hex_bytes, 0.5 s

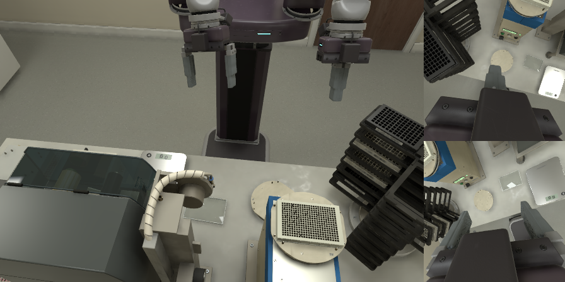R -12 481 567, 8 89 -45, -92 25 32, 94. L 268 475 508, -2 89 -46, -100 -1 2, 0. Camera 920, -2 78 62, 100 2 0

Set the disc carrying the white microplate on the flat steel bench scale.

AB25A0B45A6BAC7A49000B0A7EDB077D6B21787FFF
